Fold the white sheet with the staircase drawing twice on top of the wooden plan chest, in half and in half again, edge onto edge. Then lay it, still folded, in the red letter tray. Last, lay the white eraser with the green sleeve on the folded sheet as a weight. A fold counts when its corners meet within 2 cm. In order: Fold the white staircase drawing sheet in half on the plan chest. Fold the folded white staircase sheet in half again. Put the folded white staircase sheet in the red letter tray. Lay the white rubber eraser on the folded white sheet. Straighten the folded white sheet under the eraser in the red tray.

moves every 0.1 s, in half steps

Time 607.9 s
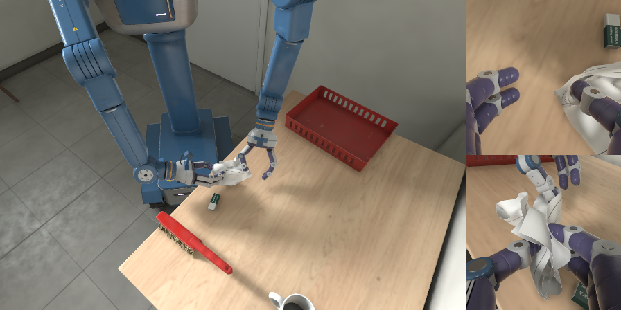C552 R487682373593535515522481404002t500491644i512509646m488510646e412589400 L518680373483579441404501528051t500537646i512468646m488468647e534552417

L510504518t500496499
Lt500495499
Lt500494499
Lt500494499
L500496504t500493499
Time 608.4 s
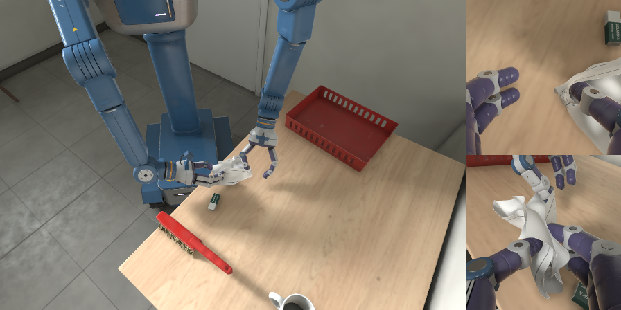C552 R487682373593535515523481404001t500491644i512509646m488510647e412589400 L519680374483578440404501528050t500536646i512468646m488468647e537554418

L492484506502500498500t500493499
L486470508504502498500t500493499
Rm500491496 L486458510502504498500t500494499
L494454514500506498500
L500454516500508498500t500501500
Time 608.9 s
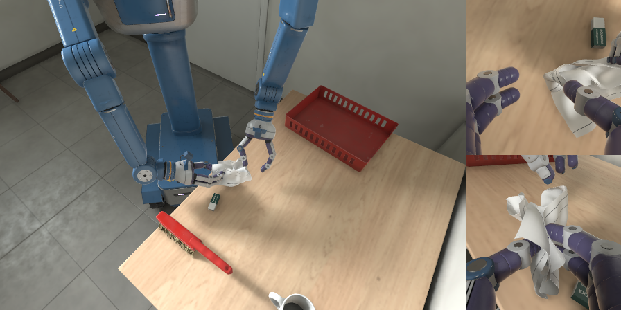C552 R487682373593535515522481404001t500491644i512508646m488509646e412589400 L516672376482579441405502531043t500529645i512468646m488468647e538546421

L502456516498510498500t500504501
L504472516494520496500
L506490514490530496500
L510500514486534496500
L510502516486534496500t500501500
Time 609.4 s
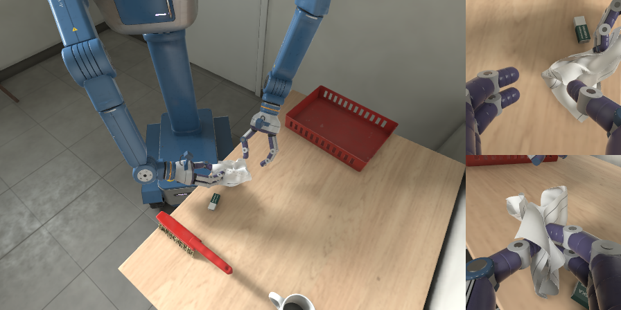C552 R487682373593535515522481404001t500491644i512508646m488509646e412589400 L517668378471575440415508552047t500532646i512468646m488468647e549545432

L508500516486534496500
L508500516486534494500
L508500516488534494500
L508500514488534496500
L508502514486534496500
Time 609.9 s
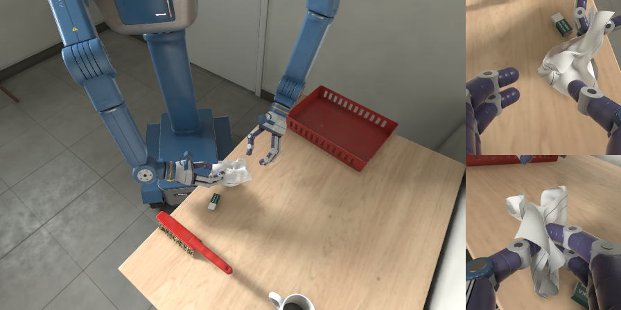C552 R487682373593535515522481404001t500491644i512508646m488509646e412589400 L519669381456569443435519574048t500533646i512468646m488468647e555549438

L508502514486534494500
L508500514486534494500
L508500514486534496500
L508500514488534496500
L508500514488534494500
